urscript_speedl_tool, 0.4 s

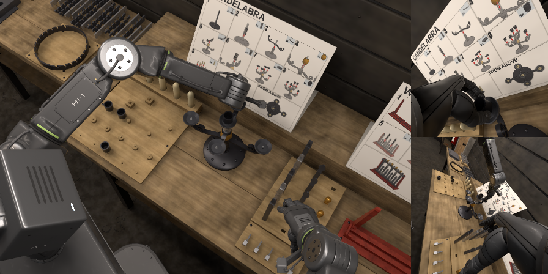R 191 866 219, 0 100 0, -18 0 98, 81, tips 13 -10 103, 18 89 104, 3 89 105, -11 90 102, -24 88 86. L 107 989 644, 0 100 0, -19 0 -98, 23, tips 14 -21 104, 19 -56 105, 5 -57 105, -8 -34 54, -18 -33 49. Base. Camera 1190, 1 89 46, 100 -1 0

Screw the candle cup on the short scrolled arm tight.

speedl(in_tool([0.000, 0.001, 0.000, 0.00, 0.00, 0.00]), a=5) # right
rq_move(0) # right
set_thumb([0.000, 0.000, 0.000]) # right
set_index([0.000, 0.000, 0.000]) # right
set_middle([0.000, 0.000, 0.000]) # right
set_ring([0.000, 0.000, 0.000]) # right
set_little([0.000, 0.000, 0.000]) # right
speedl(in_tool([-0.001, 0.000, 0.001, 0.00, -0.01, 2.01]), a=5) # left
rq_move(235) # left
set_thumb([0.002, -0.019, -0.013]) # left
set_index([-0.002, 0.013, -0.006]) # left
set_middle([-0.001, 0.012, -0.007]) # left
set_ring([0.000, 0.000, -0.007]) # left
set_little([0.002, 0.000, -0.002]) # left
set_base([0.000, 0.000, 0.000])
